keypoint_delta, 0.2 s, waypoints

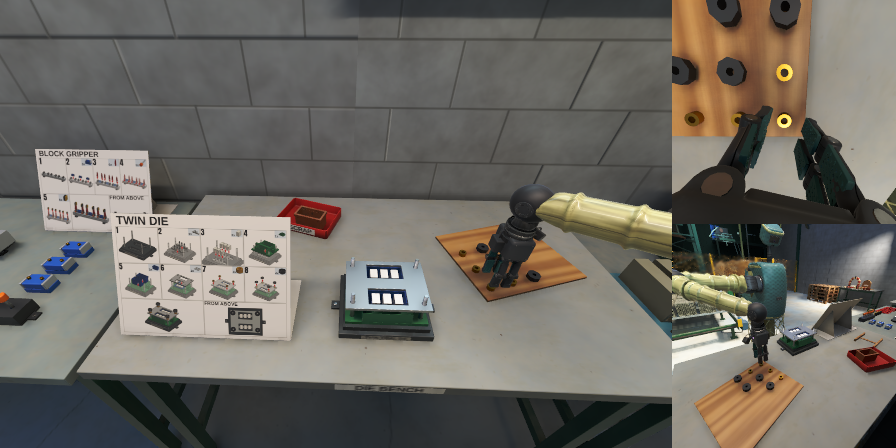R 436 592 536, 0 100 0, -4 0 -100, 41. Base. Camera 660, 0 62 79, 100 0 0

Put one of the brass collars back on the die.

R500502500 B500500500
